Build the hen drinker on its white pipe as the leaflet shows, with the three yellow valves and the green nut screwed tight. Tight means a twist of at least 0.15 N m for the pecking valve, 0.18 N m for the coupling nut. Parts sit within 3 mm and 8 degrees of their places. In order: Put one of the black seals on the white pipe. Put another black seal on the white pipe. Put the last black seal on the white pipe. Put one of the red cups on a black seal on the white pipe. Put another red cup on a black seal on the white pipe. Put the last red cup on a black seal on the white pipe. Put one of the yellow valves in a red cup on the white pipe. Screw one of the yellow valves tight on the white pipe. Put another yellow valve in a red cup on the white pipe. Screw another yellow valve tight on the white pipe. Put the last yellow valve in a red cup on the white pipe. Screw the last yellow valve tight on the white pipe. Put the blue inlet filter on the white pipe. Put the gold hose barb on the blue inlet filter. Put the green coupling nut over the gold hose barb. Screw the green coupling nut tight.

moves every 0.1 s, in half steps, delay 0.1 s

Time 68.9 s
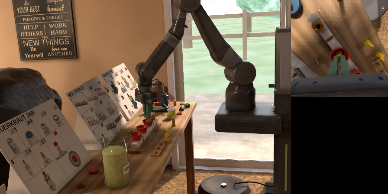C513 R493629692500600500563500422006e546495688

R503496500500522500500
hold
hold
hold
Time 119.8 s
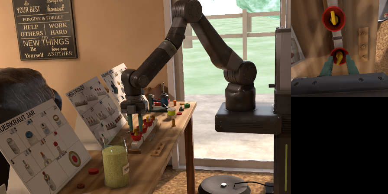C513 R480629644500600500598500480033e543505663

R502500501500392500500
R502500501500392500500
R502498501500392500500
R503496500500390500500
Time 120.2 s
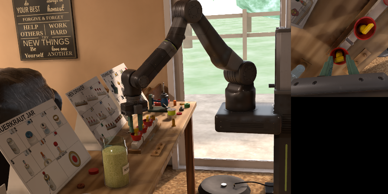C513 R480629644500600500581500559033e543505663

R503498500498390499500
R503498502498392499500
R503498502500392500500
R503498500500392500500
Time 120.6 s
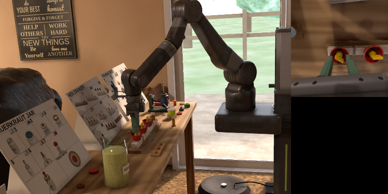C513 R480629644500600500510500599033e543505663

R503498500500392500500
R503498502500392500500
R503498502499392502500
R502498501499392502500
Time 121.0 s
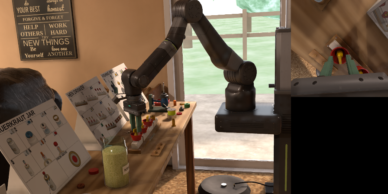C513 R480629643500600500433500574033e544505663

R502498501500392500500
R502498501500392500500
R502498501500392500500
R502498504500390500500
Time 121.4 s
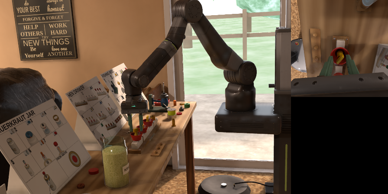C513 R480629643500600500400500501033e544505663

R500498503500390500500
R502498501500392500500
R503498500500392500500
R502498501499392502500
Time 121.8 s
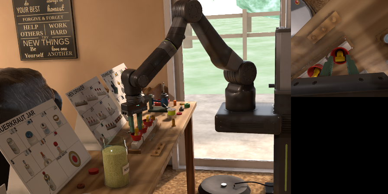C513 R480629644501600500432501426033e543505663

R502500501499392502500
R503500502500392500500
R502498501500400500500
R502498501500438500500
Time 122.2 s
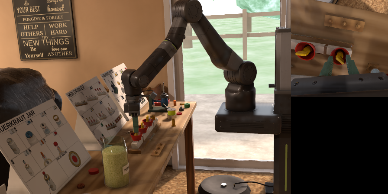C513 R480629644500600500508500400033e543505663

R502498501
hold
R502498501499500502467
hold
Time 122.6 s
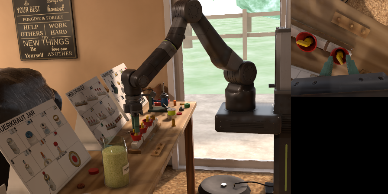C513 R480629644500600500526500403033e543505663

hold
hold
hold
hold
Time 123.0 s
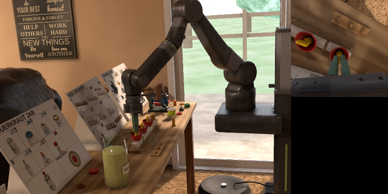C513 R480629644499600500526500403006e544505663

hold
hold
R505498504501546498500
R505500504501592498500
R505498504501608498500
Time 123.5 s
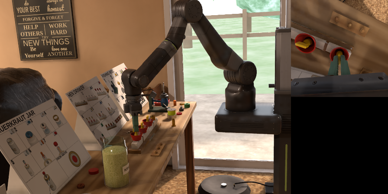C513 R480629644500600500512500401006e544505663

R505498504501610498500
R505500504500610500500
R503500502500610500500
R503498502500610497500
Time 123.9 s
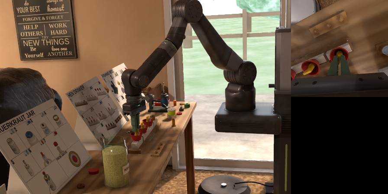C513 R480629644499600500435500424006e544505663

R503498502500610497500
R504498501500610500500
R504498501500608500500
R504498501500608500500
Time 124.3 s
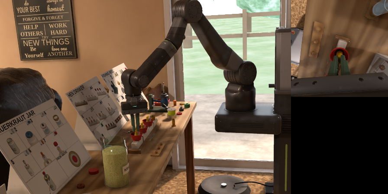C513 R480629643500600500400500497006e543505663

R503498502500610500500
R503498502500610500500
R503498502500608500500
R503498502500608500500
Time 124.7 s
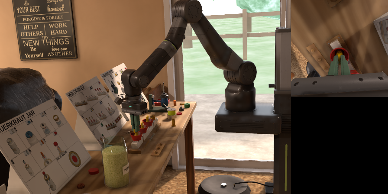C513 R480629643500600500431500572006e543505663

R503498502500608500500
R503498502500610500500
R503496502500610500500
R503498502500608500500
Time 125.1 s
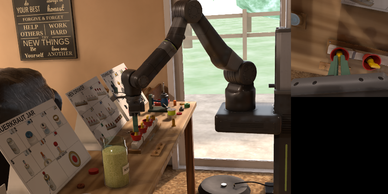C513 R479629644500600500507500600006e543505663

R502498501500608500500
R503498502500608500500
R503496502500608500500
R503496502500610500500
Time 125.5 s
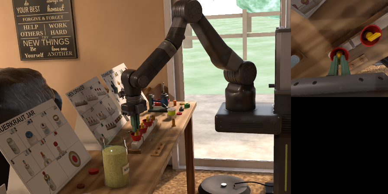C513 R479629644500600500578500562006e543505663

R503496502500610500500
R503496502500608500500
R503496502500608500500
R503496502500608500500
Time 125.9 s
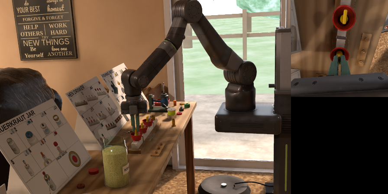C513 R480629644500600500599500484006e543505663

R503496502500600500527
R503496502500562500500
hold
hold
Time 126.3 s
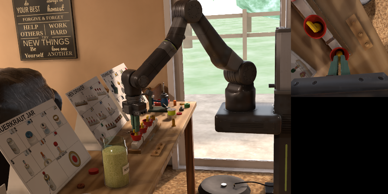C513 R480629644500600500566500425009e543505663

R502498501500500500500
hold
R502498501500492500500
R502498501500454500500
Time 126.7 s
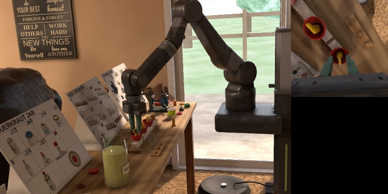C513 R480629644500600500565500424033e543505663

R502498501500414500500
R503500500500396500500
R503500500500392500500
R503498500500390500500
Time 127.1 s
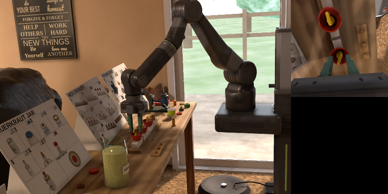C513 R480629644500600500595500470033e543505663

R502498501500390500500
R502498501500392500500
R503498500500392500500
R503498500500392500500
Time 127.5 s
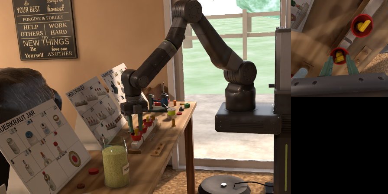C513 R480629644500600500586500551033e543505663

R502498501500392500500
R502498501498392499500
R503498502498392499500
R503498502500392500500
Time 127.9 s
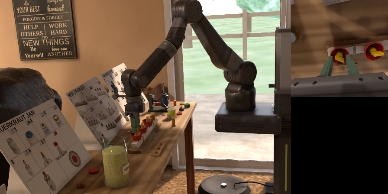C513 R479629643500600500521500598033e543505663

R502496501500392500500
R503498500500392500500
R503498502499392502500
R503498502500390500500
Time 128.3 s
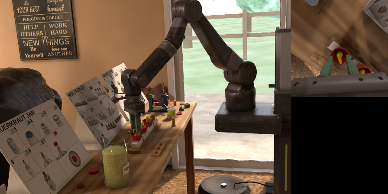C513 R480629643501600500442500581033e543505663

R502498501500390500500
R502500501500392500500
R503498502500392500500
R503498502500392500500
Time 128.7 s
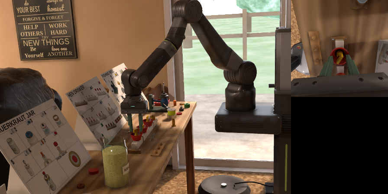C513 R480629643501600500401501511033e543505663

R502498501499392502500
R502498501499392502500
R503498502500392500500
R502498501500392500500
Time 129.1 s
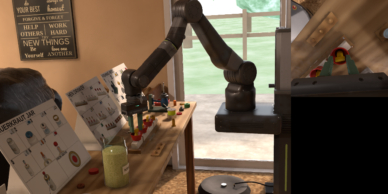C513 R480629644500600500425500434033e543505663

R500498500500392500500
R502498501500392500500
R502498501500400500500
R502498501500438500500
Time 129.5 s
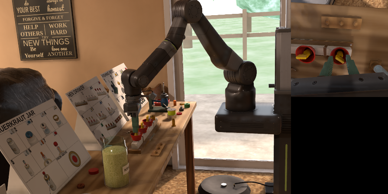C513 R480629644500600500498501400033e543505663

hold
hold
R503498502499500502467
hold
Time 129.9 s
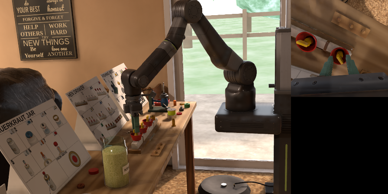C513 R480629644500600501526501403033e543505663

hold
hold
hold
R503498502
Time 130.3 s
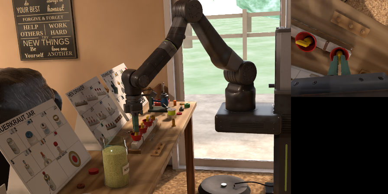C513 R480629644500600500526500403006e544505663

hold
hold
R503498502501546498500
R503498502501592498500
R503498502500606500500
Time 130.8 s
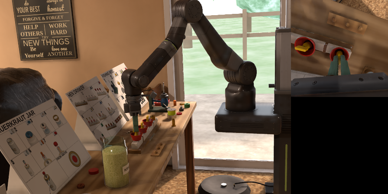C513 R480629644500600500502500400006e544505663

R503498502500608500500
R503498502500608500500
R503498502500608500500
R503498502500610500500
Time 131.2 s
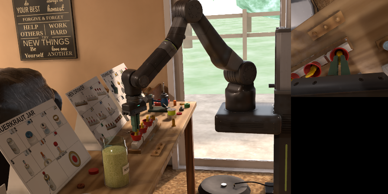C513 R480629643500600500428500431006e544505663

R505498504500610500500
R505498504500608500500
R505498504498608499500
R505498504498608499500
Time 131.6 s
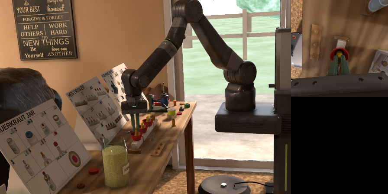C513 R480629643500600500400500507006e544505663

R505498504500610500500
R503498502500610500500
R503498502500608500500
R504496501500608500500
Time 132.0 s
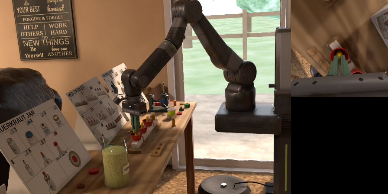C513 R479629643500600500438500579006e543505663

R504496501500610500500
R504496501500610500500
R503496502500608500500
R503496502500608500500
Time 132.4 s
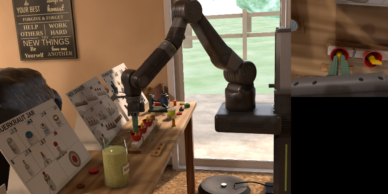C513 R479629644500600500517500599006e543505663

R503496502500608500500
R504496501500608500500
R504496501500610500500
R503496502500610500500
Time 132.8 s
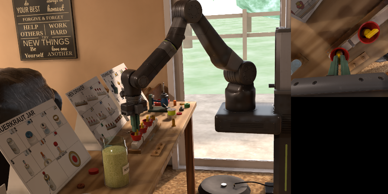C513 R479629644500600500584500554006e543505663

R503496502500608500500
R503496502500608500500
R503496502500608500500
R503496502500608500500
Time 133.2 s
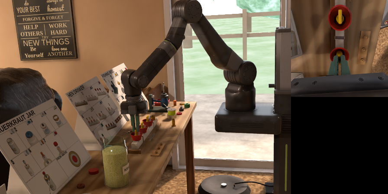C513 R480629644500600500596500474006e543505663

R503496502502600501527
R503496502502562501500
R503496502500522500500
hold
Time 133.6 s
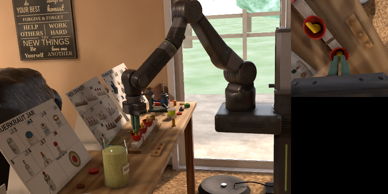C513 R480629644500600500566500425016e543505663

hold
hold
R503498500500492500500
R503498500500454500500
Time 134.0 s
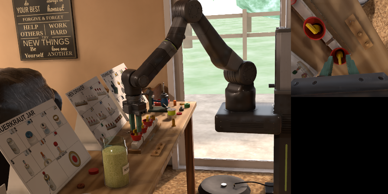C513 R480629644500600500566500425033e543505663

R502498501500414500500
R502498501500396500500
R502498501500392500500
R503498500500392500500
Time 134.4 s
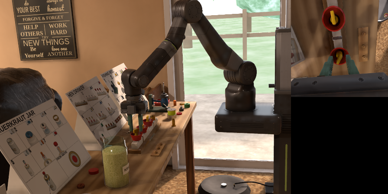C513 R480629644500600500598500480033e543505663

R503498500500392500500
R502498501500392500500
R502498501498392499500
R502498501498392499500
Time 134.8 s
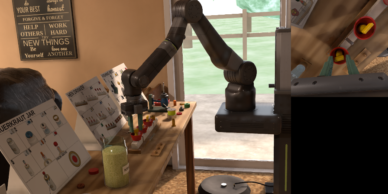C513 R480629644500600500581500559033e543505663

R502498501500392500500
R503498502500392500500
R503498502500392500500
R502498501500392500500
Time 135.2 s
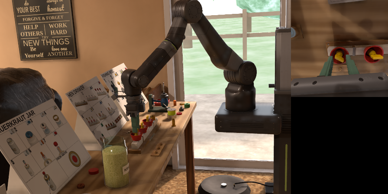C513 R480629644500600500511500599033e543505663

R503498500500400500500
R503498500500438500500
R503498502
hold
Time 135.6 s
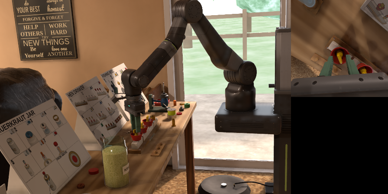C513 R480629643500600500454500589033e543505663

R502498501499500502467
hold
hold
hold
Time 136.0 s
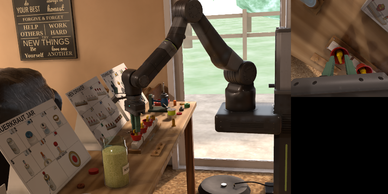C513 R480629644500600500454500589015e544505663

hold
hold
R502498501500506500500
R502498501500536500500
R502498501500570500500
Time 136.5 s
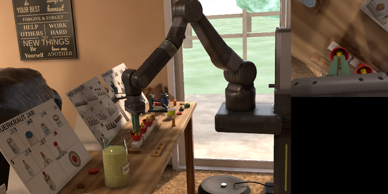C513 R480629644500600500456500590006e544505663

R502498501500592500500
R502498501500602500500
R500498503500606500500
R500498503500608500500
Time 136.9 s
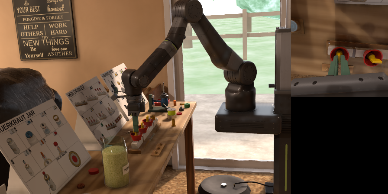C513 R480629644500600500519500598006e544505663

R500498503500610500500
R500498503500610500500
R502498504500608500500
R502498504500606500500
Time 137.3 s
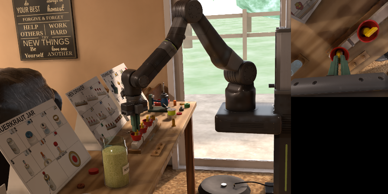C513 R480629644500600500586500552006e543505663

R502498504500598500500
R502498504500584500500
R502498504500550500500
R503498505500518500500
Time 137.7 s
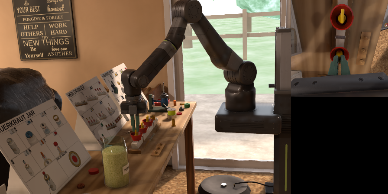C513 R480629644500600500598500482006e543505663

hold
hold
R503498505500502500527
hold
hold
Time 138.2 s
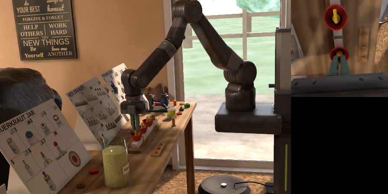C513 R480629644500600500597500474006e543505663

hold
hold
hold
R501480498
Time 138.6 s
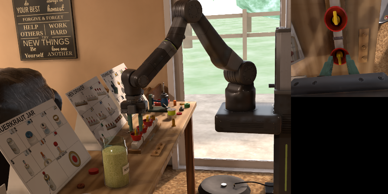C513 R480629644500600500597500474033e543505663

R501444498
R503414500
R504400501
R502404501
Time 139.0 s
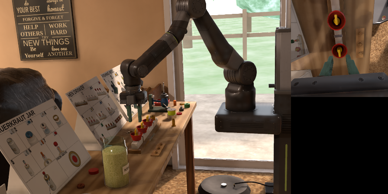C513 R480615644500600500597500474033e548500666

R502416501
R502442501
R503474500
hold
